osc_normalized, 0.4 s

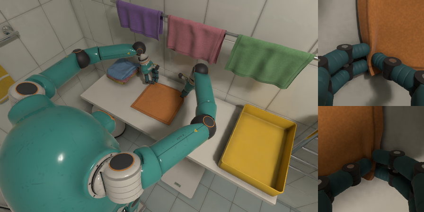R 621 -107 879, 6 32 -95, 100 2 7, 0, tips 0 -8 142, 12 9 144, -12 10 144. L 604 98 879, 10 -28 -95, -99 -9 -8, 2, tips 0 9 142, 12 -10 144, -12 -10 144. Base. Camera -12 -407 1667, 48 37 -79, 58 -81 -2

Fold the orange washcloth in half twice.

[-0.015, -0.004, 0.003, 0.000, 0.000, 0.000, 1.00, 0.000, 0.010, -0.001, 0.000, -0.013, -0.001, 0.000, -0.013, -0.002, -0.016, 0.000, 0.001, 0.000, 0.000, 0.000, 1.00, 0.000, -0.014, -0.001, 0.000, 0.014, -0.002, 0.000, 0.015, -0.003, 0.000, 0.000, 0.000]
